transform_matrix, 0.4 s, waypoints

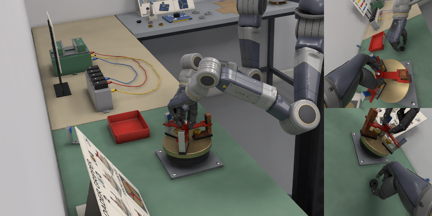R 460 3 885, 1 1 -100, 70 71 1, 19, tips 15 23 124, 16 70 125, 6 43 73, -10 41 65, -22 39 58. L 517 171 989, 0 0 -100, -50 86 0, 22, tips 15 -27 124, 24 -64 125, 6 -64 126, -10 -41 58, -22 -41 52. Base. Camera 921 1373 1673, -24 -87 -44, -95 30 -8
right matrix: -0.713 0.701 0.005 0.460 0.701 0.713 0.010 0.003 0.003 0.011 -1.000 0.885; gripper: 0.019; thumb: 0.015 0.023 0.124; index: 0.016 0.070 0.125; middle: 0.006 0.043 0.073; ring: -0.010 0.041 0.065; little: -0.022 0.039 0.058
left matrix: -0.864 -0.503 -0.003 0.517 -0.503 0.864 0.000 0.171 0.002 0.002 -1.000 0.989; gripper: 0.022; thumb: 0.015 -0.027 0.124; index: 0.024 -0.064 0.125; middle: 0.006 -0.064 0.126; ring: -0.010 -0.041 0.058; little: -0.022 -0.041 0.052
base: 0.000 0.000 0.000

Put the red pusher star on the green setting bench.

right matrix: -0.793 0.603 0.084 0.461 0.608 0.791 0.066 0.013 -0.027 0.103 -0.994 0.920; gripper: 0.017; index: 0.016 0.069 0.126; middle: 0.006 0.043 0.074; ring: -0.010 0.040 0.066; little: -0.022 0.039 0.059
left matrix: -0.864 -0.504 -0.001 0.518 -0.504 0.864 0.000 0.171 0.001 0.001 -1.000 1.015; gripper: 0.007; thumb: 0.015 -0.035 0.122; index: 0.023 -0.060 0.125; middle: 0.006 -0.060 0.124; ring: -0.010 -0.041 0.057; little: -0.021 -0.041 0.052
